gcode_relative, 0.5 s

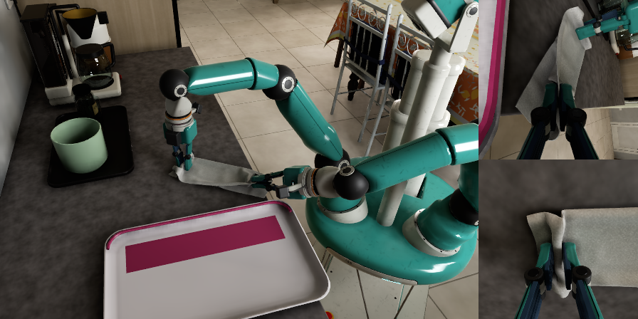R 384 -519 17, 0 -1 -100, -15 99 -1, 11. L 373 -303 31, -2 -92 -39, -44 -34 83, 2. Camera 1006 -13 659, -69 -37 -63, -47 88 -1

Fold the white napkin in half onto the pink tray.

T1 G91 G1 X-0.1 Y-0.1 Z0.8 A0.1 B-0.2 C0.0 S6.4
T2 G91 G1 X0.1 Y0.4 Z0.1 A0.0 B0.0 C0.0 S15.8
